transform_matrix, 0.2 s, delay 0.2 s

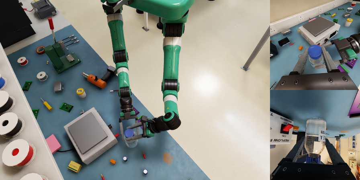R 519 265 69, 68 60 -43, -66 75 0, 69. L 520 265 137, 48 -67 -57, -81 -58 0, 45. Base. Camera 722 528 1020, -41 -37 -84, -57 82 -8
right matrix: -0.320 -0.660 0.680 0.519 -0.282 0.751 0.597 0.265 -0.905 -0.001 -0.426 0.069; gripper: 0.069
left matrix: 0.334 -0.811 0.480 0.520 -0.461 -0.585 -0.668 0.265 0.822 0.002 -0.569 0.137; gripper: 0.045
base: 0.000 0.000 0.000

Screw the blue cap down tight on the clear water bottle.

right matrix: -0.314 -0.662 0.680 0.518 -0.279 0.749 0.601 0.264 -0.908 -0.001 -0.420 0.069; gripper: 0.059
left matrix: 0.204 -0.937 0.282 0.519 -0.540 -0.348 -0.766 0.266 0.817 0.004 -0.577 0.133; gripper: 0.041
